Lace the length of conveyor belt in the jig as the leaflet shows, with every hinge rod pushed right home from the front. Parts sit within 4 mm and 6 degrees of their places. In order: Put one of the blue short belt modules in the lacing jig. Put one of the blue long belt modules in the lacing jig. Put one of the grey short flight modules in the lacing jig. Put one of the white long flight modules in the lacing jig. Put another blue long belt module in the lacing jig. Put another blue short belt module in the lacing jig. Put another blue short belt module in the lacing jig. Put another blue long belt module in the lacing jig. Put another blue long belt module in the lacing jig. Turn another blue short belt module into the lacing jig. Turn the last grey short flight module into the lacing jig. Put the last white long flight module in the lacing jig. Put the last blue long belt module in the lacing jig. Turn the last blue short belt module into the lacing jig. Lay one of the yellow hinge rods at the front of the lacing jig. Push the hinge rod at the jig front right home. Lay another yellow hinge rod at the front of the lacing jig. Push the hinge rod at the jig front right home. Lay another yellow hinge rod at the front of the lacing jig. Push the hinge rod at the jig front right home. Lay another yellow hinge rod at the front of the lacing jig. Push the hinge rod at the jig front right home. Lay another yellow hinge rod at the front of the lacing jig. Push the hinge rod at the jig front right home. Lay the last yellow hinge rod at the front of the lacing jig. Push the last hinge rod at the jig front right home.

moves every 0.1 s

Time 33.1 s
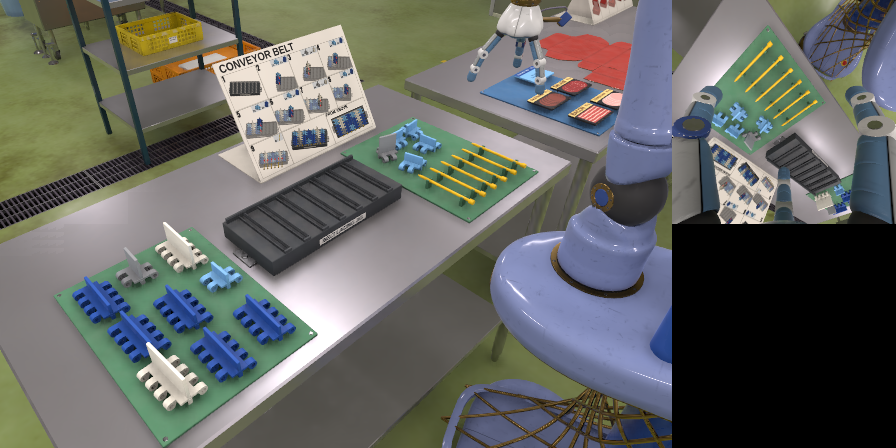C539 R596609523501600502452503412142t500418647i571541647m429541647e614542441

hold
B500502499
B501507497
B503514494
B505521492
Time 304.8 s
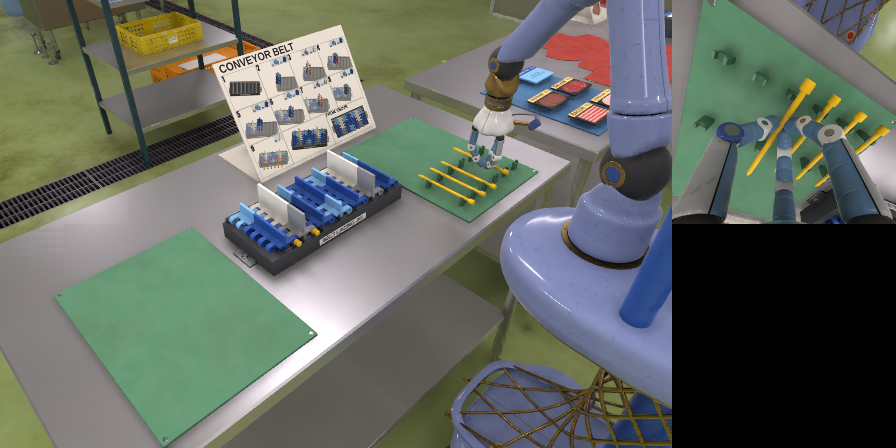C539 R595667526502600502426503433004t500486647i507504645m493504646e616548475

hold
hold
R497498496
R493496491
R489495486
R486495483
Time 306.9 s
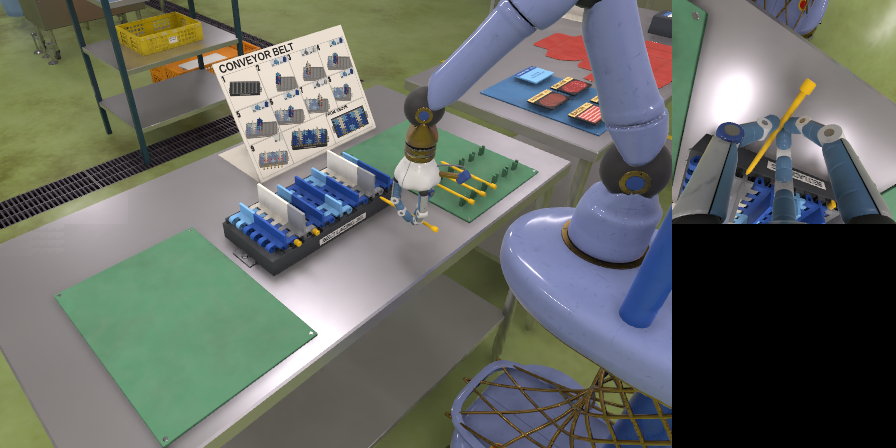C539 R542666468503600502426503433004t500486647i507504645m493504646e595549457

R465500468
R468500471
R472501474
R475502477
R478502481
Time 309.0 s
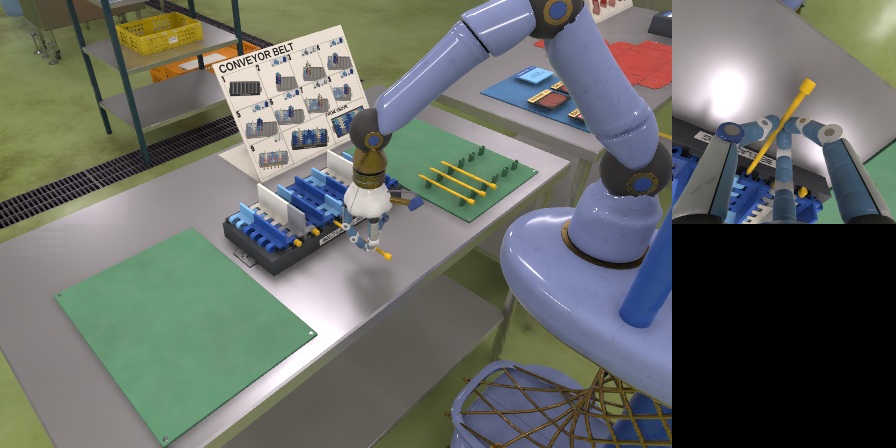C539 R518667450502600502426503433004t500486647i508504645m494504646e578559452

R497499504
R497500504
R497500504
R496500504
R496500504
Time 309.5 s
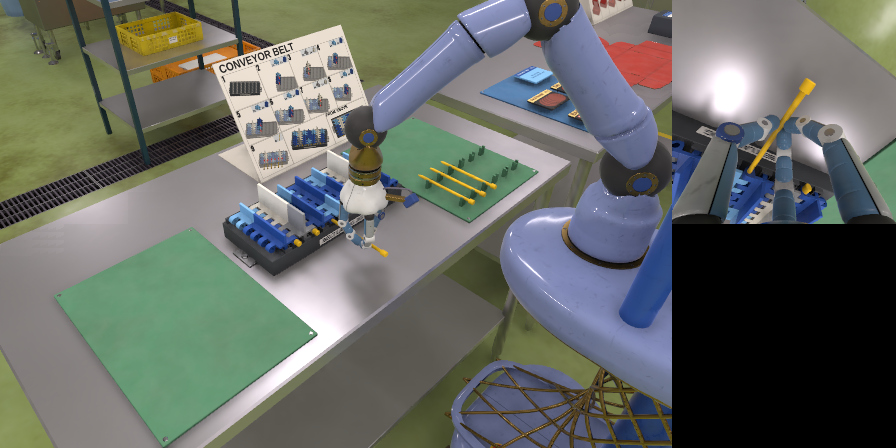C539 R516667452502600502426503433004t500486647i508504645m494504646e577560453

R496499504
R496499504
R496500504
R497500504
R497499504
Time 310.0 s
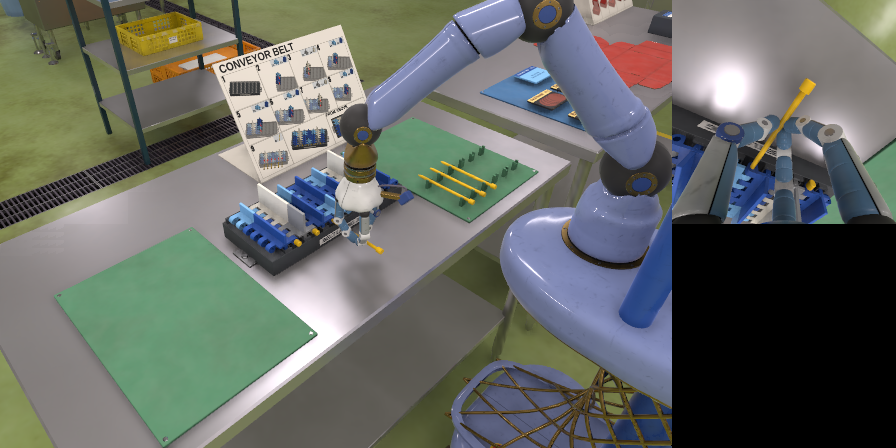C539 R514667454502600502426503433004t500486647i508504645m494504646e576561454

R496499504
R496500504t500507497i494497497m507496496
R497501504
R497500504
R496499504
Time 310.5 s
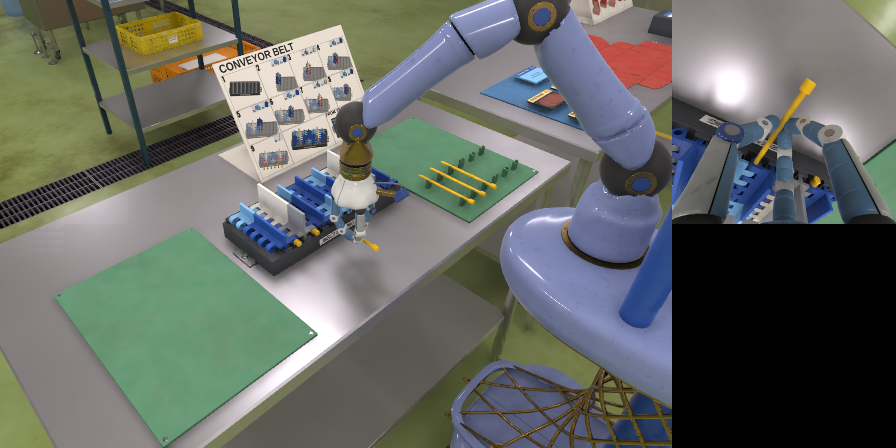C539 R512667456502600502426503433004t500486647i507505645m494505646e575562455

R496499504
R497500504
R497500504
R496500504
R497500503
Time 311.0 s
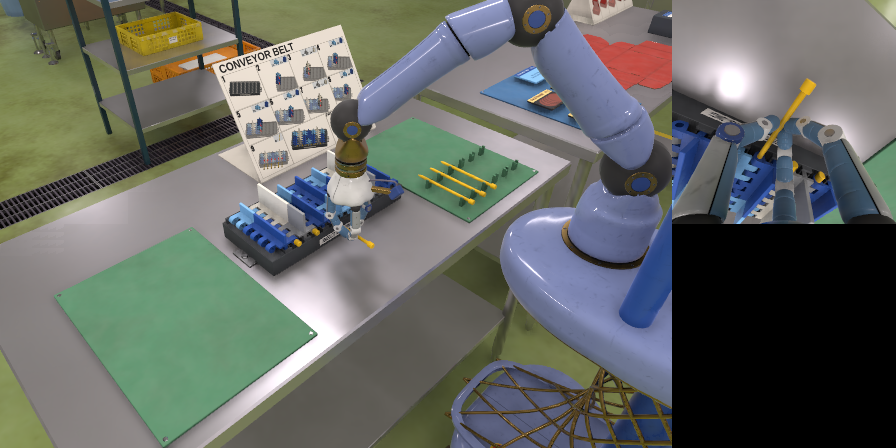C539 R510667459502600502426503433004t500486647i507505645m494505646e573563456

hold
hold
hold
Rt500504498i497498498m503498498
Rt500499500i499500500m501500500
Ri501500500m499500500
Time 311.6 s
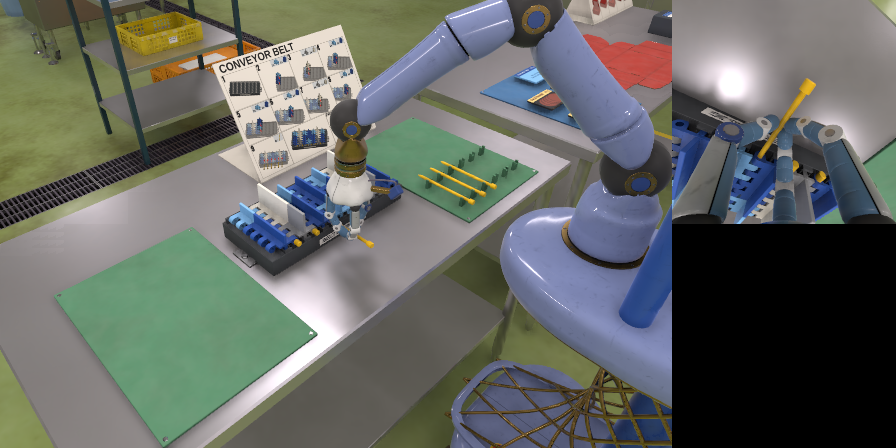C539 R510667459502600502426503433006t500485647i507505646m494505646e573563456

Rt500499500i502501500m499501500
Rt500498500i502501500m498501500
Rt500497500i503501500m497501500
Rt500496499i506503500m492504500
Rt500499499i506503500m493503500
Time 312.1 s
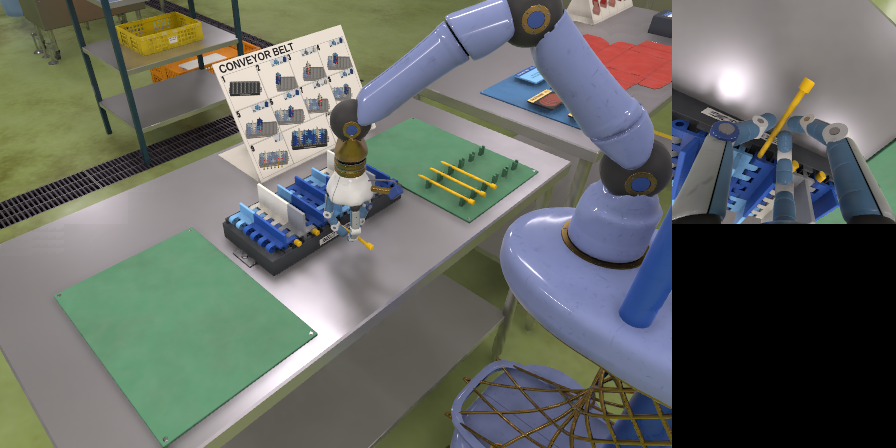C539 R510667459502600502426503433016t500481647i512507645m488508646e573563456

Ri505502501
Rt500501500
Rm498500500
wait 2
R501493500
R501487499m500501500
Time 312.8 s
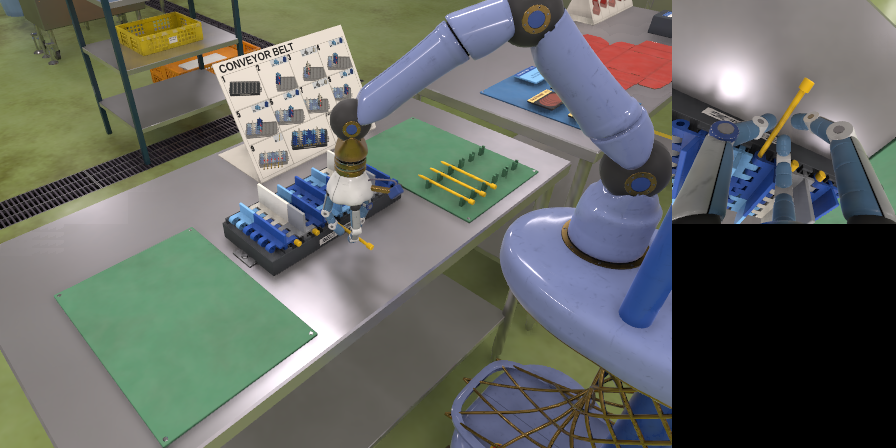C539 R510666459502600502426503433020t500481646i516509646m484509646e574563456

R504484496501499500500t500503499i496498499m504498499
R506485494502497501500t500502500i499500500m501500500
R510491490505493502500t500504500i497498500m503498500
R514496488508489504500t500502499i497498499m503498499
R515498486509488505500t500509496i488493494m512493494
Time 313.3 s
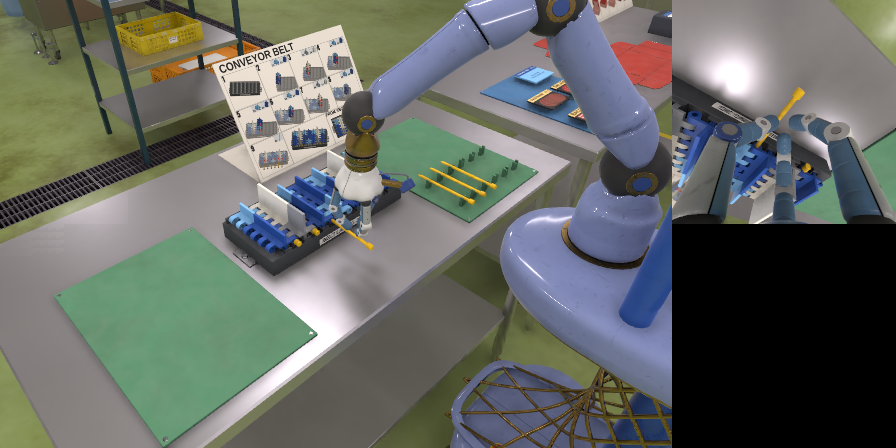C539 R514660455498600509433505426013t500485646i513507646m487507646e580557451

R516499486509488505500t500503501i498499501m502499501
R515500486509487505500i500500502m500500502
R515500485510487505500t500500502i501501503m499501503
R516500486510488505500t500504500i497499501m503499501
R515502487510488505500t500505500i496498500m504498500
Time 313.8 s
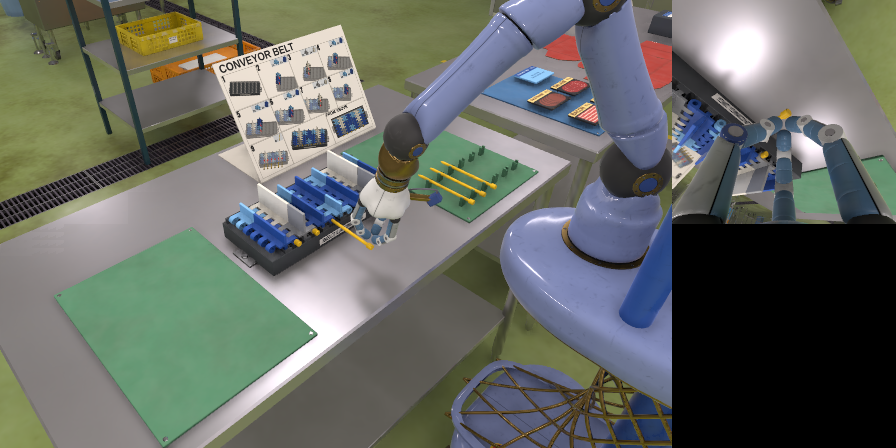C539 R522660448484596524451513414004t500490646i509505647m491505647e589551442

R513507489510487505500t500505500i495497500m504497500
R510512491509488505500t500502499i496498498m503498498
R505516494506492504500t500509495i488493493m512493493
R502517498503496502500t500517490i479488485m521488485
R498512502t500523486i472484477m528484478
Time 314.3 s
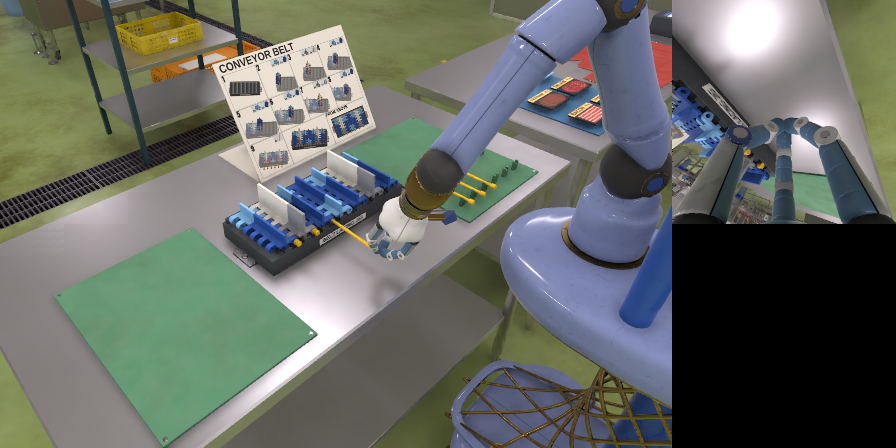C539 R526666444471590533465522409000t500494646i506503647m494503646e590551435

R497507504501499500500t500522486
Ri473484477
R499501501500500500500
R500500500
hold
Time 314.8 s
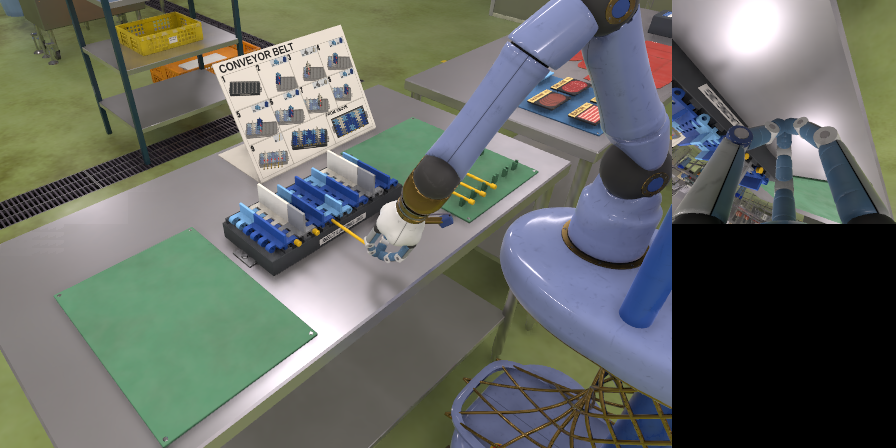C539 R525668446471590533466523409000t500494646i505503646m495503646e588552434

hold
R499500501
R498500503
R497500504
R496500504
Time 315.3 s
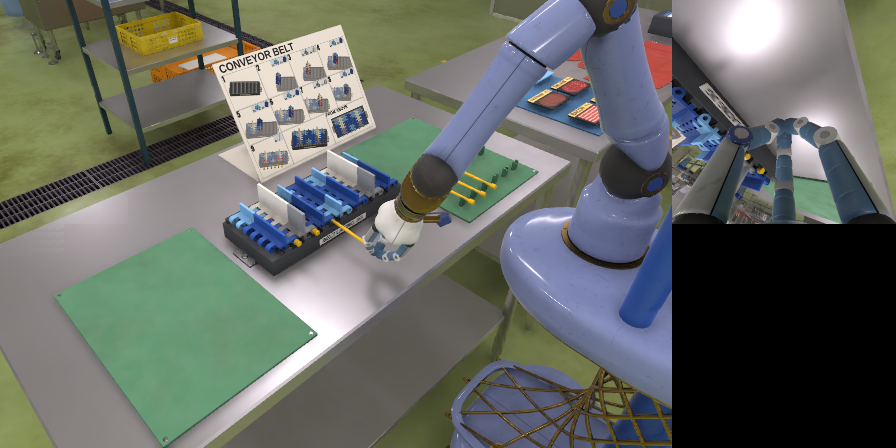C539 R524668447471590533466523409000t500494646i505503646m495503646e588552435

R496499504
R496499504
R496499504m526484478
R496499504
R497499504
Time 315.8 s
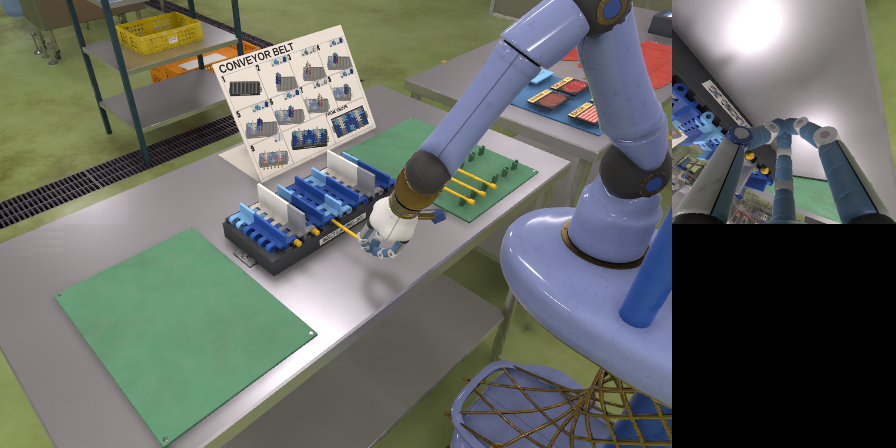C539 R522668449471590533466523409000t500494646i505503646m495503646e587553436

R497499504
R496499505
R496499505
R496499504
R497500504
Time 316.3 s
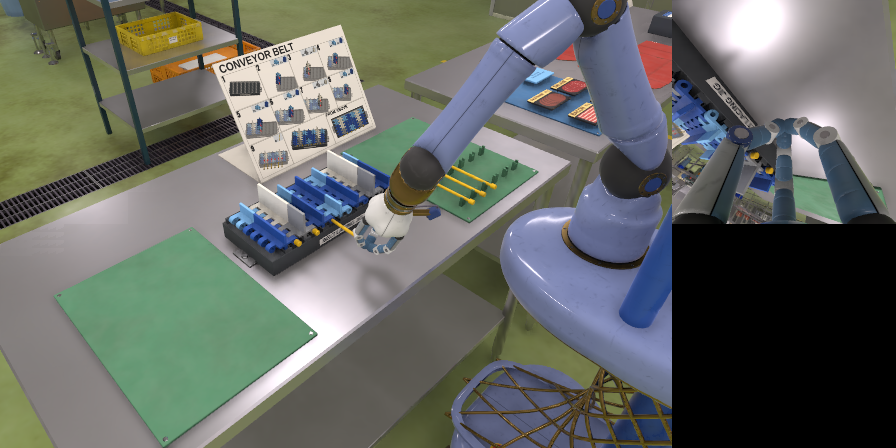C539 R519668451471590533466522409000t500494646i505503646m495503646e586553437

R497500504
R496499504
R496499504
R496499504
R496499504
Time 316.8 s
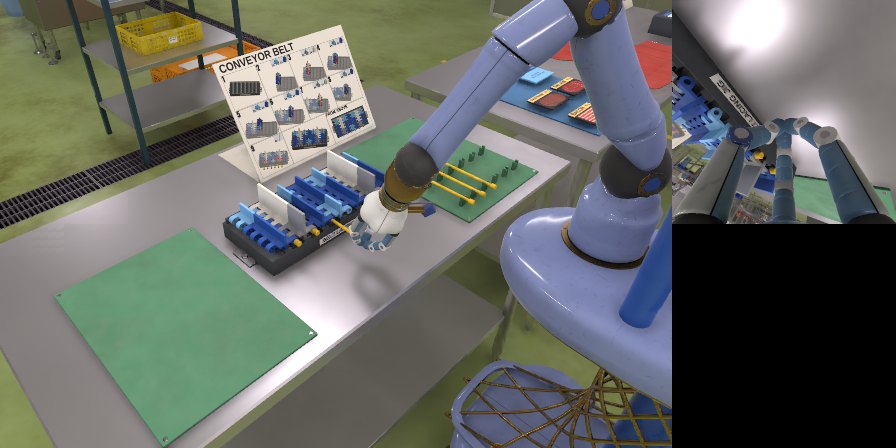C539 R517667453471590533466523409000t500494646i505503646m495503646e585554438

R497499504
R497499504
R496499504
R496499504
R497499504
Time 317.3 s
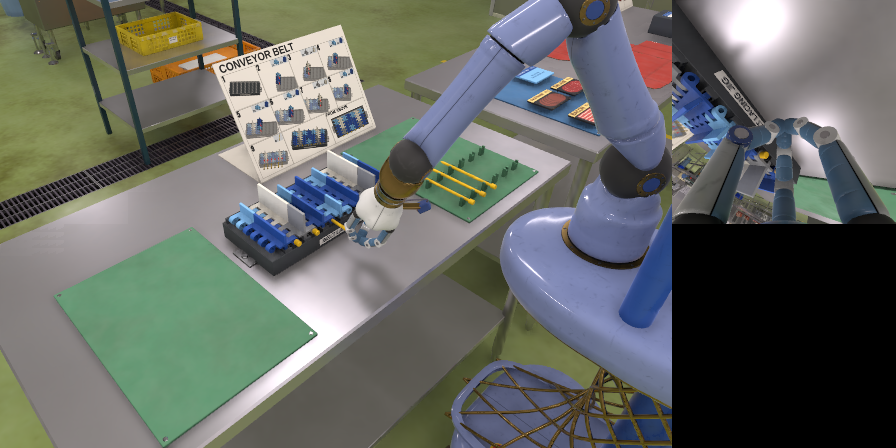C539 R515667455471590533466523409000t500494646i505503646m495503646e584554439

R497500504
R496500504
R496500504
R497500504
R496500504
